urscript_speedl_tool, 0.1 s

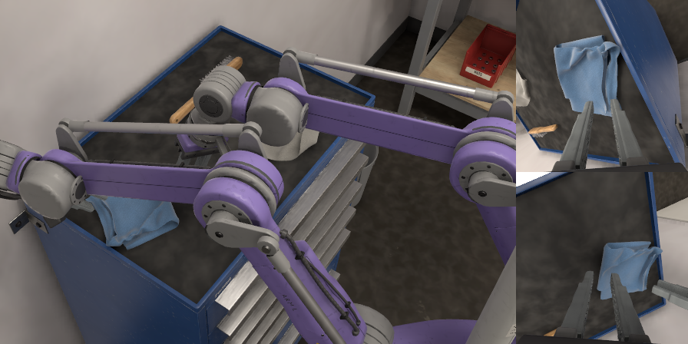R -114 908 738, -30 95 3, -85 -25 -47, 25. L -289 952 720, 40 84 36, -75 52 -41, 25. Camera 1974, 2 77 64, 100 -2 0

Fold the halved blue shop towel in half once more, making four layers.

speedl(in_tool([0.027, 0.208, 0.113, -0.20, 0.16, 0.06]), a=5) # right
rq_move(163) # right
speedl(in_tool([-0.052, -0.019, 0.018, 0.15, -0.23, -0.26]), a=5) # left
rq_move(177) # left
